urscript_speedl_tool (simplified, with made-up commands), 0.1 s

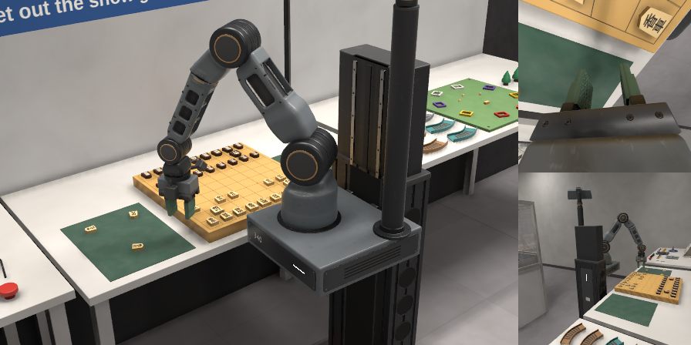R -236 884 1604, 1 100 1, 92 -1 -39, 42. Base. Camera 968, -1 44 90, 100 3 0

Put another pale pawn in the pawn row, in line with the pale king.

speedl(in_tool([-0.174, -0.198, 0.014, 0.00, 0.01, -0.91]), a=5)
rq_move(140)
set_base([0.000, 0.000, 0.00])
